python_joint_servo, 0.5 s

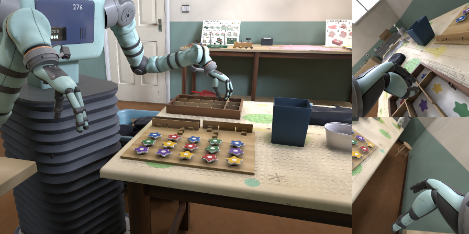R joints 24 15 -6 140 70 -151 83, 419 -196 171, 0 0 -100, 100 0 0, 81, tips 13 -10 103, 18 89 104, 3 89 105. L joints -13 33 31 116 65 -73 24, 370 498 67, 13 -5 -99, -96 -25 -12, 12, tips 13 -28 104, 18 -52 106, 4 -52 105. Torso joints 192. Base. Camera 936 -476 364, -61 73 -32, 77 64 0
right.servo_j([0.412, 0.253, -0.112, 2.448, 1.215, -2.640, 1.453])
right.gripper.move(0.081)
right.move_thumb(0.013, -0.010, 0.103)
right.move_index(0.018, 0.089, 0.104)
right.move_middle(0.003, 0.089, 0.105)
left.servo_j([-0.222, 0.578, 0.542, 2.030, 1.129, -1.276, 0.416])
left.gripper.move(0.012)
left.move_thumb(0.013, -0.028, 0.104)
left.move_index(0.018, -0.052, 0.106)
left.move_middle(0.004, -0.052, 0.105)
torso.move(0.192)
base.move(0.000, 0.000, 0.000)

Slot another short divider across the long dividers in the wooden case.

right.servo_j([0.412, 0.252, -0.112, 2.448, 1.216, -2.642, 1.453])
left.servo_j([-0.262, 0.641, 0.458, 2.101, 1.296, -1.274, 0.209])
left.gripper.move(0.011)
